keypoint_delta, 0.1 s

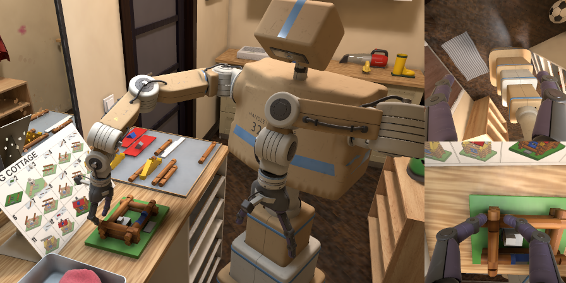R -337 757 871, -14 99 6, 30 -2 96, 25, tips 0 -21 146, 0 21 147. L 138 568 605, 0 100 0, -72 0 69, 126, tips 0 75 146, 0 -74 147. Base. Camera 841, 1 48 88, 100 -3 0

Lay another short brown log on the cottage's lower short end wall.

R514481537495500498513503500t500500500i500500500 L500500500 B500500500
